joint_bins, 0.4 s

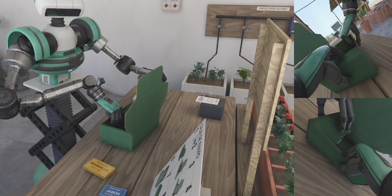R joints 42 55 -56 129 27 -73 55, 445 -133 824, 1 0 -100, 98 18 1, 0, tips 16 39 124, 21 52 126, 6 49 125, -12 46 121, -28 48 110. L joints 50 22 -42 75 100 -69 -70, 522 -17 849, -2 -45 -89, 5 89 -45, 71, tips 15 -4 125, 21 -90 125, 4 -90 126, -12 -91 122, -27 -92 108. Torso joints 230. Base. Camera 1022 -994 1406, -39 82 -41, 90 43 0

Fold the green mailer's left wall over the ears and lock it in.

128 128 128 128 128 128 128 0 128 128 128 128 128 128 128 128 128 128 128 128 128 128 128 131 128 125 129 123 128 132 188 128 128 128 128 128 128 128 128 128 128 128 128 128 128 128 128 128 128 128
